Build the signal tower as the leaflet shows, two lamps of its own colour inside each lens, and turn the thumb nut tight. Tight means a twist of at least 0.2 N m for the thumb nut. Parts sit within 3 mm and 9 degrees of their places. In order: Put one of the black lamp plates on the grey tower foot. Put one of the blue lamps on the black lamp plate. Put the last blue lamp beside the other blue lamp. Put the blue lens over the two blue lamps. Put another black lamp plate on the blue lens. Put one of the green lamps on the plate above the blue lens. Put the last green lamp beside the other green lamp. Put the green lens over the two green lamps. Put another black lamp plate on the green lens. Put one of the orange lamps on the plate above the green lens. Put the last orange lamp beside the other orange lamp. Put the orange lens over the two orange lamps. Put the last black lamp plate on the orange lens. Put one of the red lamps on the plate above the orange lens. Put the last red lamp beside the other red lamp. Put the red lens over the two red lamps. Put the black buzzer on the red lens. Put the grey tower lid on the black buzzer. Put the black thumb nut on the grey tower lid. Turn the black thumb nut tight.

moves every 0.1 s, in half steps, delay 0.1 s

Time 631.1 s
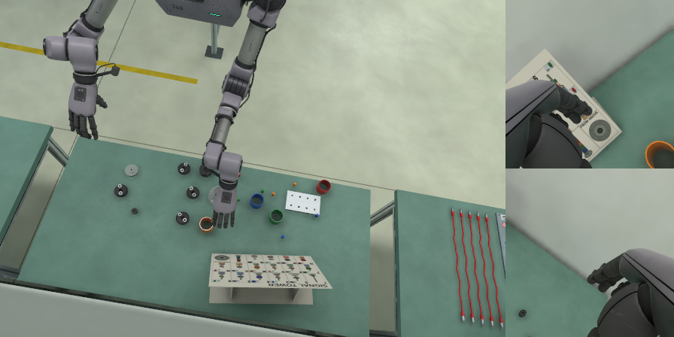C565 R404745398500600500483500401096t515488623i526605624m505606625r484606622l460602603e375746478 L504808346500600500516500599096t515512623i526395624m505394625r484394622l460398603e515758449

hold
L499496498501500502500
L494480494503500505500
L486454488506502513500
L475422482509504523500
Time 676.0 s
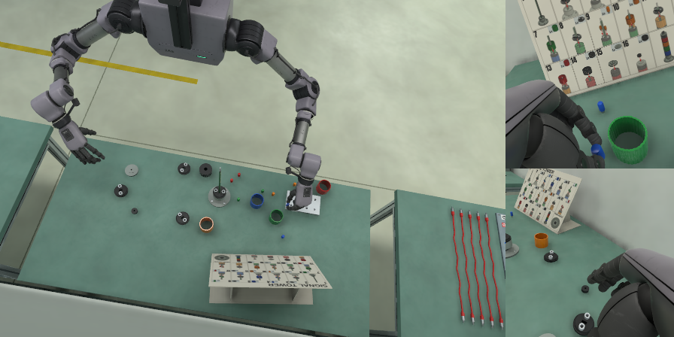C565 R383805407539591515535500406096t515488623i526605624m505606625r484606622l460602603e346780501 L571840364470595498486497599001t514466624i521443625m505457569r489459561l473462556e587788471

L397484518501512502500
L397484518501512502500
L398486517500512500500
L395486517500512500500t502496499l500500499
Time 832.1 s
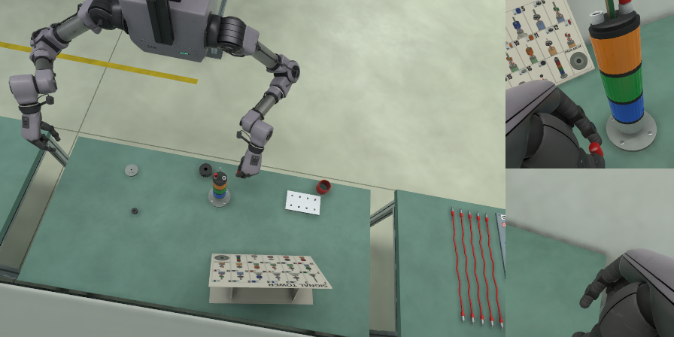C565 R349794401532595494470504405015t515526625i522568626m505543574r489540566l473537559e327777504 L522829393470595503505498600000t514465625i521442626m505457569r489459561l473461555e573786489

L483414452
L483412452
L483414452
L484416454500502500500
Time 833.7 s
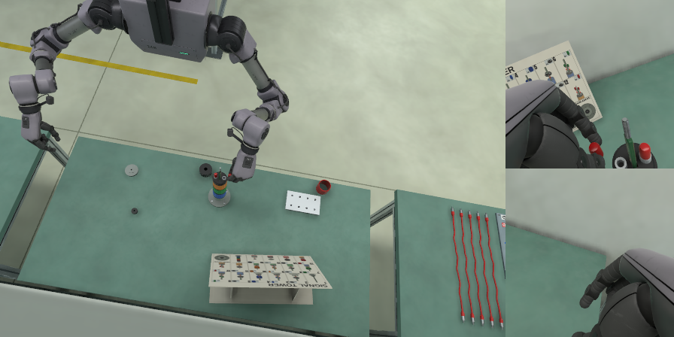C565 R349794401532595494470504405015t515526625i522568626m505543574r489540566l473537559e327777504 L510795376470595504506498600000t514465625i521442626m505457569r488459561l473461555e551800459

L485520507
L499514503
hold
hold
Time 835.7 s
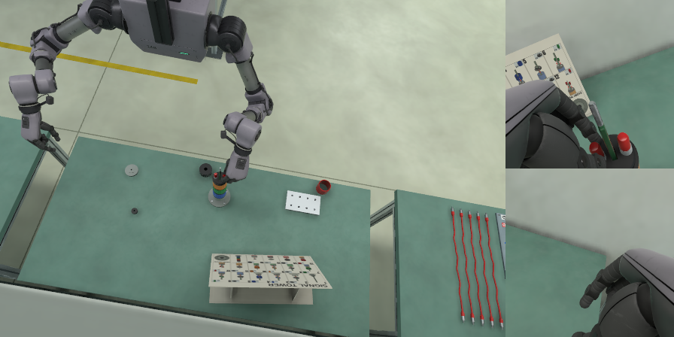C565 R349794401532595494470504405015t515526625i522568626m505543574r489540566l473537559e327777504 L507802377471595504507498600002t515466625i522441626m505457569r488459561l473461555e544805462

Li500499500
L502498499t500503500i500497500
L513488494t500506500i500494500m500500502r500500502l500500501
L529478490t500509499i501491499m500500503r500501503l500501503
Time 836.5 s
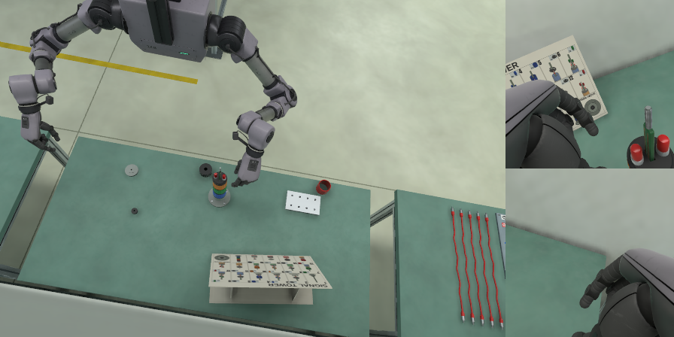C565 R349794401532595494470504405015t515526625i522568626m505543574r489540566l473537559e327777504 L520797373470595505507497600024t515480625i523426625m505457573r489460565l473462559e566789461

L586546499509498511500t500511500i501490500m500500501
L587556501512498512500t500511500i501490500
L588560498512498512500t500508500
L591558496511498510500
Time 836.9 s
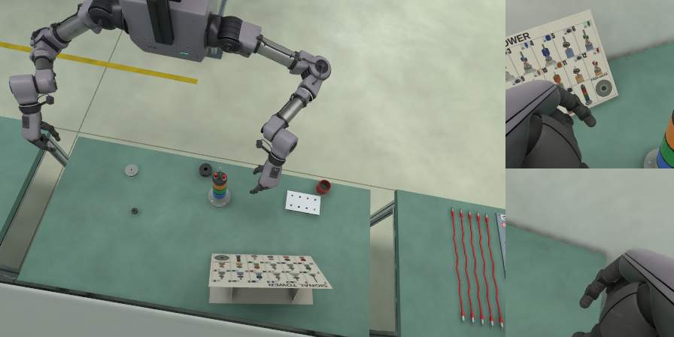C565 R349794401532595494470504405015t515526625i522568626m505543574r489540566l473537559e327777504 L541808373462592514507488599046t515495625i524411626m505457574r489460566l473463559e591745466

L593560500511498510500
L590560502511498510500
L589558504510496508500
L590554506509494506500
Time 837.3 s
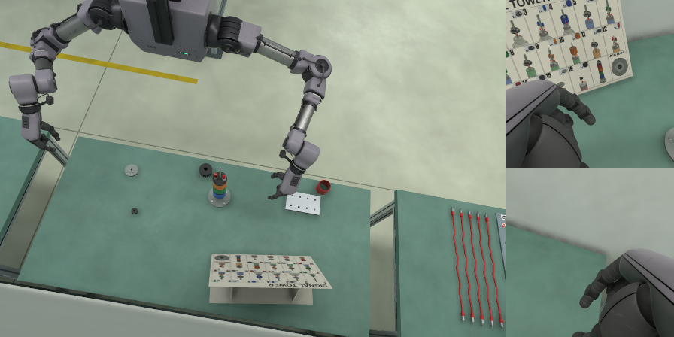C565 R349794401532595494470504405015t515526625i522568626m505543574r489540566l473537559e327777504 L558819373456588519506482598048t515497625i524411626m505457574r489460566l473463559e591750467

L592550512507492503500
L595546517503488501500
L599538524498484497500
L599532529496482493500
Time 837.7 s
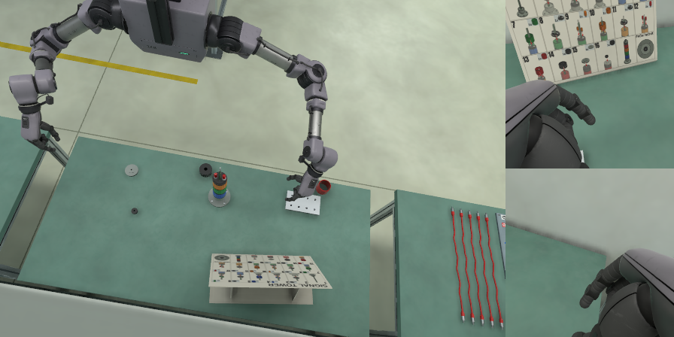C565 R349794401532595494470504405015t515526625i522568626m505543574r489540566l473537559e327777504 L580830377452586517498479598048t515497625i524411626m505457574r489460566l473463559e589756468

L600528530495478491500
L600526533492476491500
L598524534492476491500
L598524534492476491500
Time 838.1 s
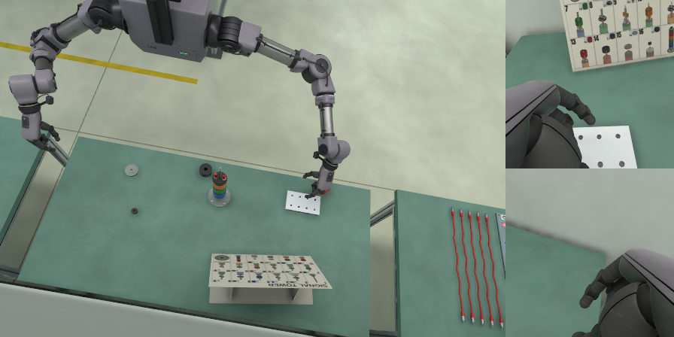C565 R349794401532595494470504405015t515526625i522568626m505543574r489540566l473537559e327777504 L602836383455589505481485597048t515497625i524411626m505457574r489460566l473463559e591750469

L598524534491476489500
L598526534491478489500
L597526532492478491500
L589524530493478492500
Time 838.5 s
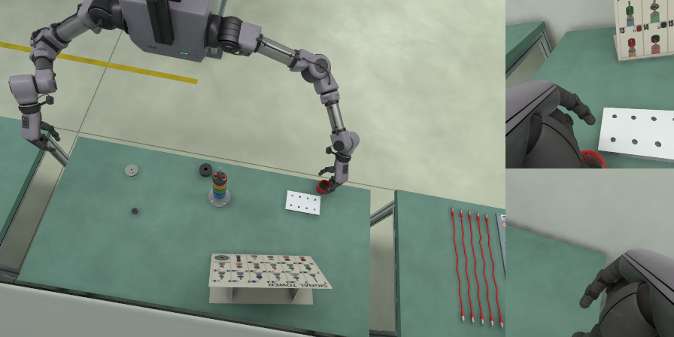C565 R349794401532595494470504405015t515526625i522568626m505543574r489540566l473537559e327777504 L623842390461592492464493593048t515497625i524411626m505457574r489460566l473463559e590754470

L569520526494482494500
L545514517495488496500
L520506506498494497500
L508502502
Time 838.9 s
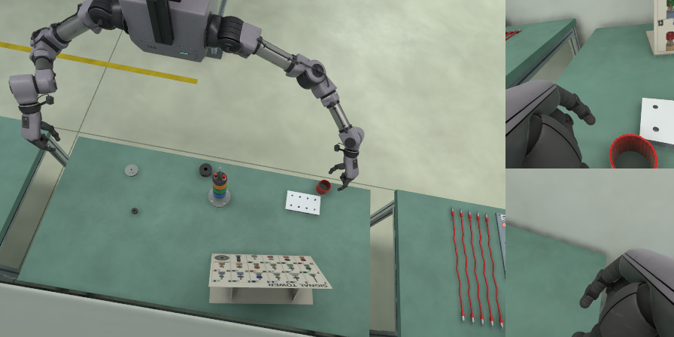C565 R349794401532595494470504405015t515526625i522568626m505543574r489540566l473537559e327777504 L634845394465593485455497589048t515497625i524411626m505457574r489460566l473463559e588760469

L502500499
hold
L497502499
L488508496
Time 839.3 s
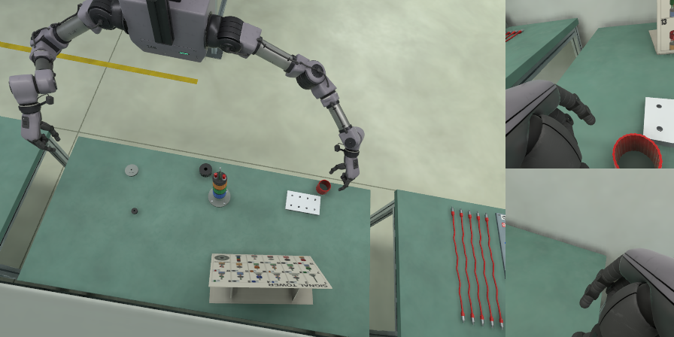C565 R349794401532595494470504405015t515526625i522568626m505543574r489540566l473537559e327777504 L634845394466593485454497589048t515497625i524411626m505457574r489460566l473463559e588760469

L475516489
L460530484
L452540482
L464542487
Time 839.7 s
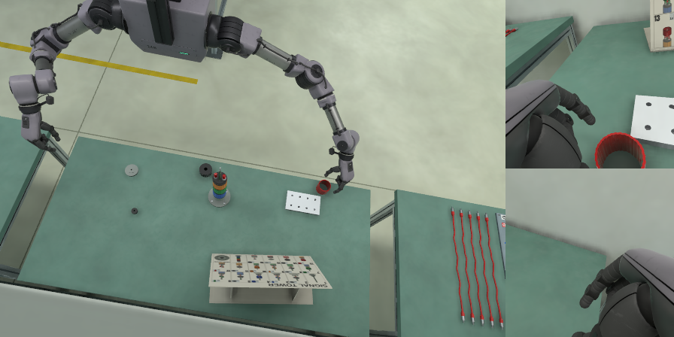C565 R349794401532595494470504405015t515526625i522568626m505543574r489540566l473537559e327777504 L628849391466593486455497589048t515497625i524411626m505457574r489460566l473463559e587761471

L481534493
L493518497
hold
hold
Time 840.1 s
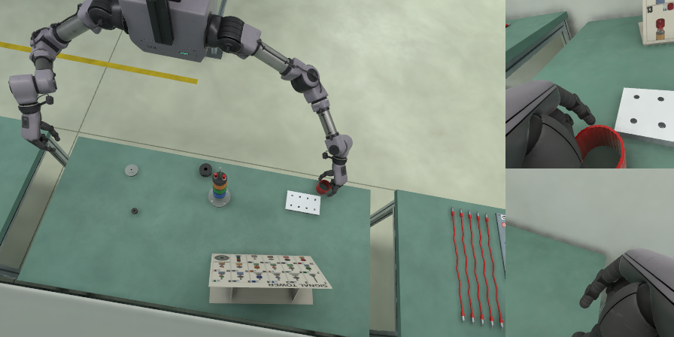C565 R349794401532595494470504405015t515526625i522568626m505543574r489540566l473537559e327777504 L624855390466593485454497589048t515497625i524411626m505457574r489460566l473463559e584768471

hold
Li500501500
Lt500496500i500504500
hold
Li500504500
Lt500497500i500504500
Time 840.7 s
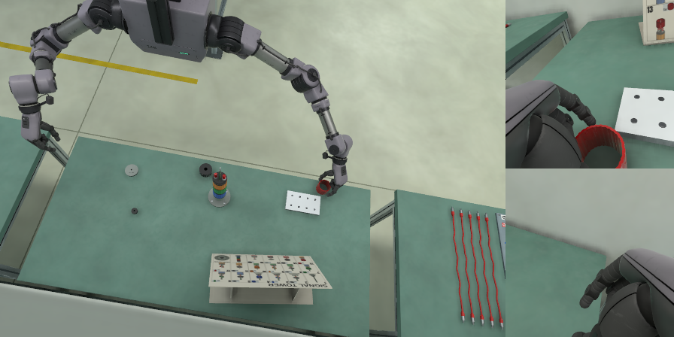C565 R349794401532595494470504405015t515526625i522568626m505543574r489540566l473537559e327777504 L624855390466593485454497589043t515494625i524414626m505457574r489460566l473463559e584768471

Lt500497500i500504500
Lt500497500i500504500
Li500505500
Lt500498500i500505500
Lt500502500i500501500
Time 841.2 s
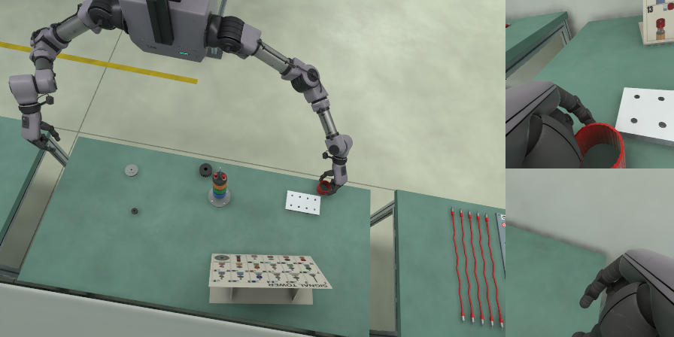C565 R349794401532595494470504405015t515526625i522568626m505543574r489540566l473537559e327777504 L624855390466593485454497589037t515491625i523421626m505457574r489460566l473463559e584768471

Lt500495500i500505499m500500499l500500499
Lt500488499i499511498m500500497r500500497l500500498
L500498500t501482498i499517497l500500497
L502484499m500500497r500500497
L499464498t502482498i498518497m500500497r500500497l500500498
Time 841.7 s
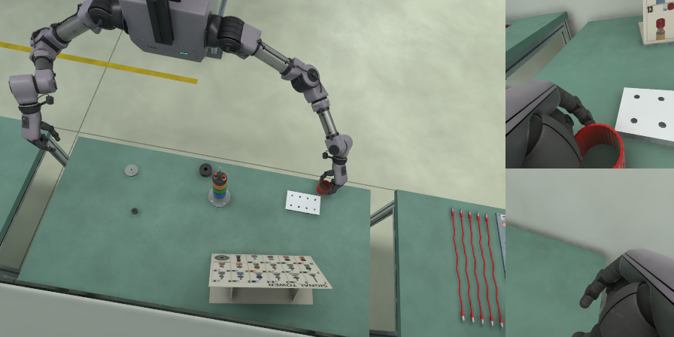C565 R349794401532595494470504405015t515526625i522568626m505543574r489540566l473537559e327777504 L624855390466593485454497589035t514489624i523422625m505457571r489460563l473463557e585766471

L485442490499504503500m500500497l500500498
L464432482501510509500t503483498m500500497r500500497l500500498
L437436470503516512500m500500497r500499497l500500498
L421450462503520517500
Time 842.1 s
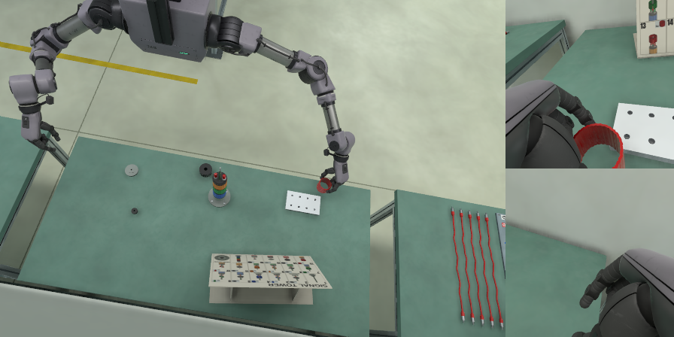C565 R349794401532595494470504405015t515526625i522568626m505543574r489540566l473537559e327777504 L619842387462592487459496591034t513489624i523423626m505457568r489460560l473463555e591750471

L412456460504522519500t504482498m500500497r500499498l500499498
L412456460503522517500
L414454459503522517500
L415456460501522518500m500499498r500499499l500499499
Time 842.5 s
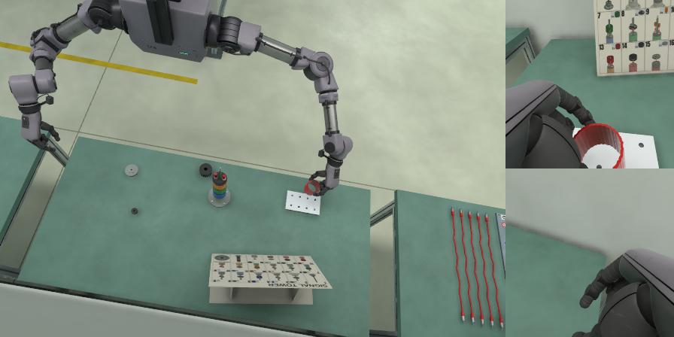C565 R349794401532595494470504405015t515526625i522568626m505543574r489540566l473537559e327777504 L600833379450587497474489596034t515489624i523423626m505457564r488459557l473462552e591747468

L413454464502522515500
L412450467501522513500
L414448470502520511500m500499500r500499499l500499499
L414444477502520508500
